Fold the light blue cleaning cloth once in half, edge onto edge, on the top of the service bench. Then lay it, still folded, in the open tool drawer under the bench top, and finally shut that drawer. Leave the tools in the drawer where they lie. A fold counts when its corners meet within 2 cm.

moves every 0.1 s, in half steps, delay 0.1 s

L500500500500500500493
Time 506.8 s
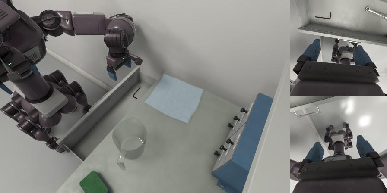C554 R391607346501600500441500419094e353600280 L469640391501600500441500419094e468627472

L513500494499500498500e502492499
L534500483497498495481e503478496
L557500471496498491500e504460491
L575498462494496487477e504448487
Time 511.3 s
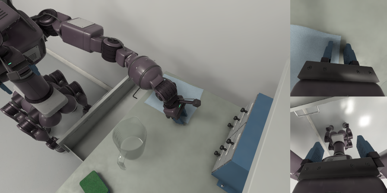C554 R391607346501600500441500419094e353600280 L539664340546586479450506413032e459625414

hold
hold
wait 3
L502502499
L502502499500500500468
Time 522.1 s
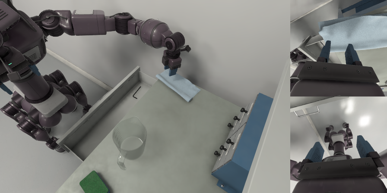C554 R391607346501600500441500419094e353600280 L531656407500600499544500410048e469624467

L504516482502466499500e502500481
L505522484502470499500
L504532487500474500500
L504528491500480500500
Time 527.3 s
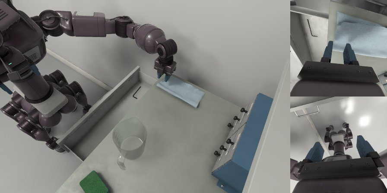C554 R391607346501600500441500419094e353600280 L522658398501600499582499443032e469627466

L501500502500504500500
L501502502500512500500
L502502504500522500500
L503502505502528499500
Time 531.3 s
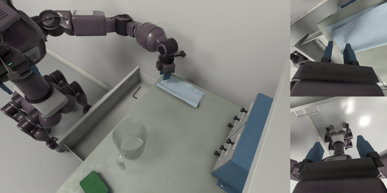C554 R391607346501600500441500419094e353600280 L524659402501600499543499409032e468627469

L499498494500462500500
L497496495500464500500
L497498495500464500500
L498498496500464500500
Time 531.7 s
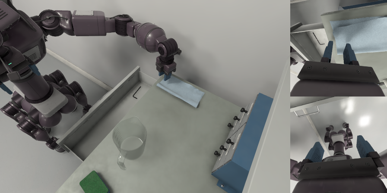C554 R391607346501600500441500419094e353600280 L523659401501600499566499425032e469626468

L498498496498468501500
L498498496497474499500
L498500496499480498500
L499500498500488500500
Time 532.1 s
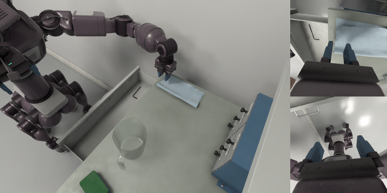C554 R391607346501600500441500419094e353600280 L523658400502600499580498441032e469627468

hold
hold
hold
L503500501500508500500
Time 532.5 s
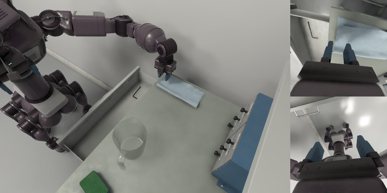C554 R391607346501600500441500419094e353600280 L523658400502600499582498442032e469627468

L504502503502516499503
L505502506502524499500
L508502507501530502504
L509502509501532502500
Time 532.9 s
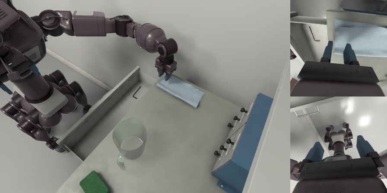C554 R391607346501600500441500419094e353600280 L524659402501600499568499427036e469627468

L508502507500534500500
L509502509500534500500
L509502509501534502503
L508502507501534502500e503490501
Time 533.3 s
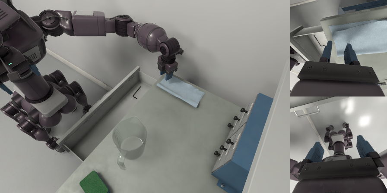C554 R391607346501600500441500419094e353600280 L526659403500600500550500413039e469626468

L508504507502534499500
L509506509502532499500
L509506509500530500500
L505514506500524500500
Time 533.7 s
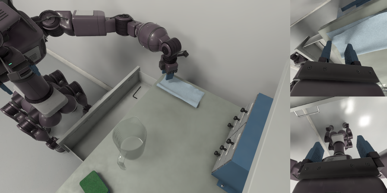C554 R391607346501600500441500419094e353600280 L528660405500600500527500404039e469625468

L503522505500518500500
L501526502500510500500
L501522502
L500512500
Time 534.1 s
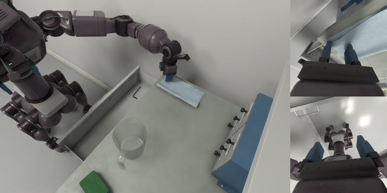C554 R391607346501600500441500419094e353600280 L528666406500600500519500402039e469627469

hold
L502500495
L503500492500500500494
L502500490
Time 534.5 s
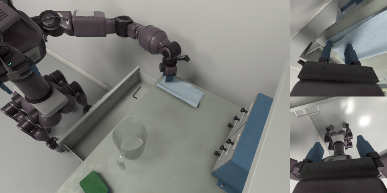C554 R391607346501600500441500419094e353600280 L529666404500600500519500402039e469628468

L502500490500500500485
L502500490
L500500491
L500500496
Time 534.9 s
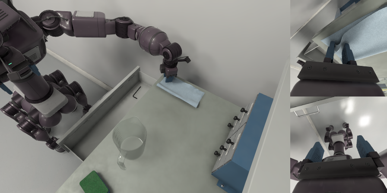C554 R391607346501600500441500419094e353600280 L529666402500600500519500402024e469628465

hold
L500500500500500500491
L500500500
hold
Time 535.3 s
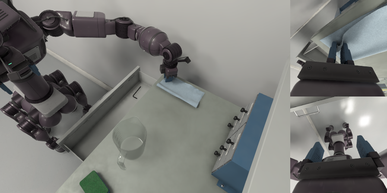C554 R391607346501600500441500419094e353600280 L529666402500600500519500402015e469628465

hold
hold
hold
L500500500500500500493
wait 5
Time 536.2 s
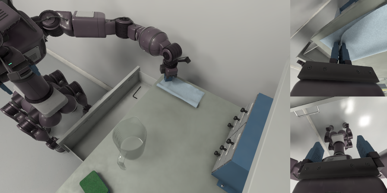C554 R391607346501600500441500419094e353600280 L529666402500600500519500402006e469628465

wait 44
L500492500
L501476497
L503466496
L500466496
L499478498
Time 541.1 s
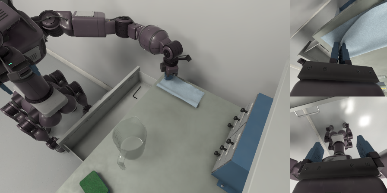C554 R391607346501600500441500419094e353600280 L529660402500600500519500402006e469625464

hold
hold
hold
hold
L502500504
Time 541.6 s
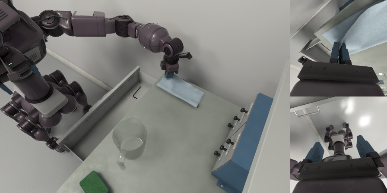C554 R391607346501600500441500419094e353600280 L529658402500600500519500402006e469625464

L502500508
L502500508
L501500506500500500506
hold
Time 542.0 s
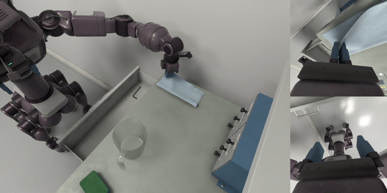C554 R391607346501600500441500419094e353600280 L529658403500600500519500402006e469625465

L501500502
hold
L500500500500500500508
hold
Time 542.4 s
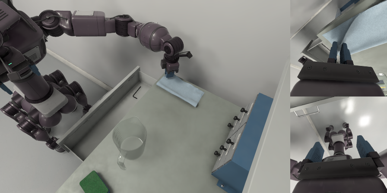C554 R391607346501600500441500419094e353600280 L529658404500600500519500402020e469625465

L500500500500500500516
hold
hold
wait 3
L498516510
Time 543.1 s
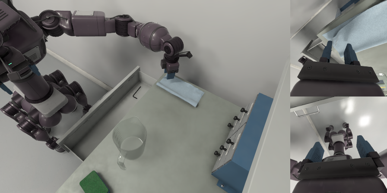C554 R391607346501600500441500419094e353600280 L529658404500600500519500402036e469625465

L497530517
L498534514
L500526504
L498514501
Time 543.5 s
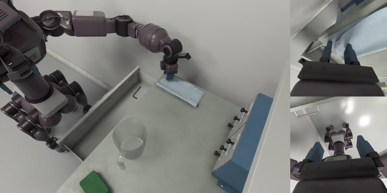C554 R391607346501600500441500419094e353600280 L529664406500600500519500402036e469628468

hold
hold
L500500500500500500471
hold
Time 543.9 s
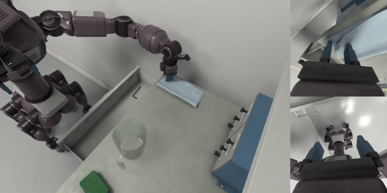C554 R391607346501600500441500419094e353600280 L529665406500600500519500402036e469628468

hold
hold
hold
hold
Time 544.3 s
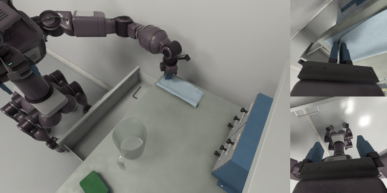C554 R391607346501600500441500419094e353600280 L529665406500600500519500402005e469628468

L502498499
L502484495
L503472487
L502468486
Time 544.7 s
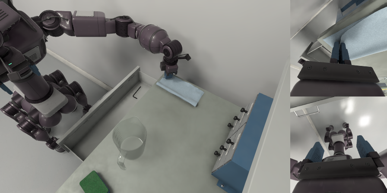C554 R391607346501600500441500419094e353600280 L529661404500600500519500402005e469626467

L501474488
L503484492
Le500490496
L500500500
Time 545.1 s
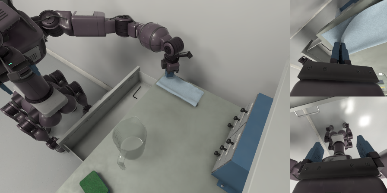C554 R391607346501600500441500419094e353600280 L530658403500600500519500402005e469624465

hold
hold
hold
hold
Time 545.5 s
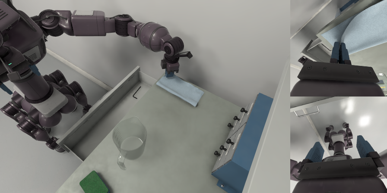C554 R391607346500600500441500419094e353600280 L530659403500600500519500402005e469624465

hold
hold
hold
L499496489504506503500
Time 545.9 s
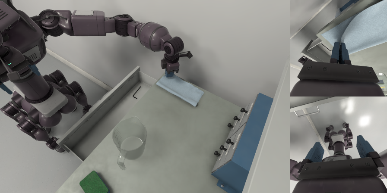C554 R391607346501600500441500419094e353600280 L530658403500600500519500402005e469624465

L497488481508514503500
L496484475512516501500
L496486475512518501500
L499490476512518501500
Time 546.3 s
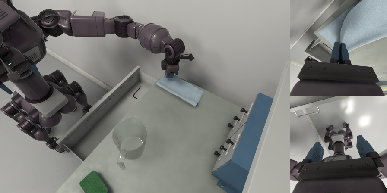C554 R391607346501600500441500419094e353600280 L529655398499600508507508401005e470622457

L498492474512518501500
L499492476513516498500
L497496477513516498500
L497498477513518498500
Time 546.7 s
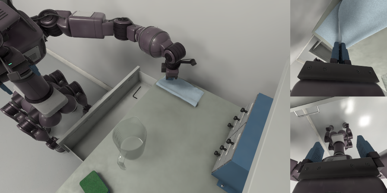C554 R391607346501600500441500419094e353600280 L528654392501598518493518402005e470620449

L497498477511518499500
L499498476511516499500
L498502479513516498500
L497504477513518498500
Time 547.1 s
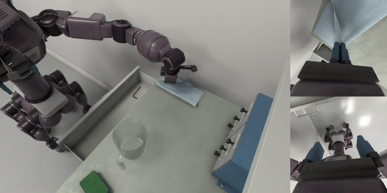C554 R391607346501600500441500419094e353600280 L528654387505596526480527406005e469619441

L496508479512518496500
L496508478513516496500
L496508479513516496500
L496508478512516496500
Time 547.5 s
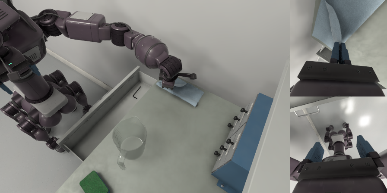C554 R391607346501600500441500419094e353600280 L527656383512593534470536412005e467619435

L497512481512516496500
L496514479511516495500
L496516479509514496500
L496518482509512496500
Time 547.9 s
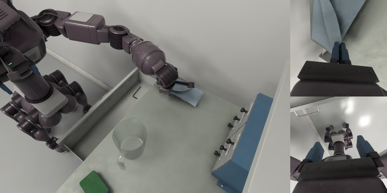C554 R391607346501600500441500419094e353600280 L527658379518590539462543418005e466620430

L496520484509512496500
L496520487507512496500
L496518488507508496517
L498512492504504498500
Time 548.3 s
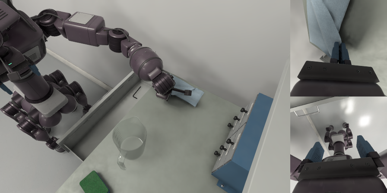C554 R391607346501600500441500419094e353600280 L526663375524587543457550425005e465622427

hold
hold
hold
hold
L500498500500500500503
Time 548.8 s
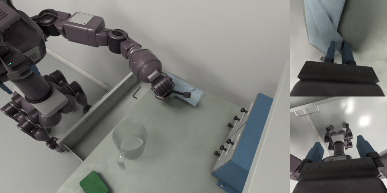C554 R391607346501600500441500419094e353600280 L526663375524587543457549425022e465622427

L499490498493500504500
L498480496484500508507
L497478499476500514500
L496484497470500517506
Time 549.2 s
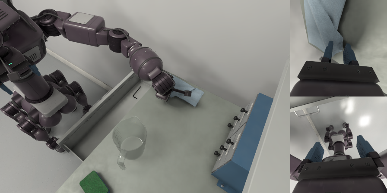C554 R391607346501600500441500419094e353600280 L525660375521591536455541421032e466621430

L499490498469500518500e509494531
L500492500469500518506e511496530
L500488500470500517500
L500492500474500515500
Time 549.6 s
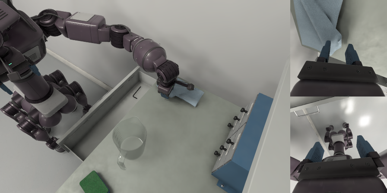C554 R391607346501600500441500419094e353600280 L525658375508599514451516414044e468621437

L502494499479500513500
L500498500486500507500
L500498500493500504500
L500500500498500501503
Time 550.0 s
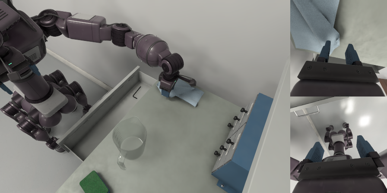C554 R391607346501600500441500419094e353600280 L525657375500600500450500413044e468622439

hold
L500500500
hold
hold
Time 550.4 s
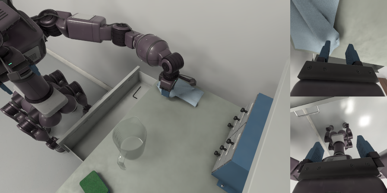C554 R391607346501600500441500419094e353600280 L525657374500600500450500413047e468622439

hold
L496508497500490500500
L493514495500482500500
L492520493500476500500
L492524493500472500500
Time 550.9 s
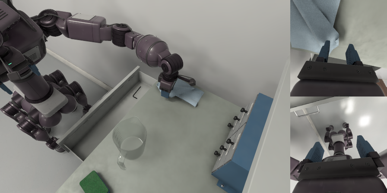C554 R391607346501600500441500419094e353600280 L524658374500600500458500409047e468623440

L493530495500480500500
L496530497500490500500
L497522499
hold
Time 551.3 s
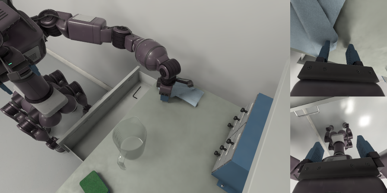C554 R391607346501600500441500419094e353600280 L523665373500600500470500404047e468627440

hold
hold
hold
hold
